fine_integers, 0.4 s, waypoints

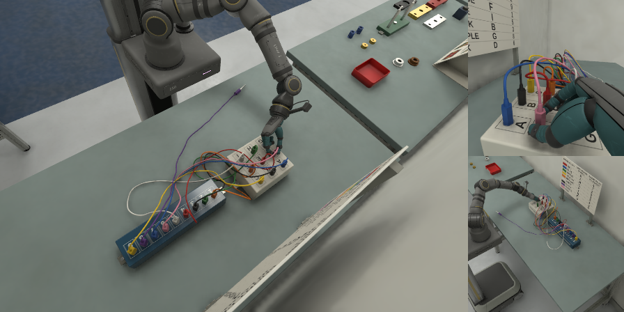R 621 61 84, 70 -24 -68, -15 -97 19, 8, tips 15 26 104, 13 55 106, 6 38 54. Base. Camera 804 -329 747, -33 36 -87, 62 78 10
62075,6138,8439,26759,-976,11267,810,1477,2579,10388,1348,5541,10556,554,3756,5353,0,0,0

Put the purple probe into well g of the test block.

61871,6273,8706,26759,-974,11270,1322,1318,2118,10386,1347,5740,10557,556,3707,5916,0,-18,1
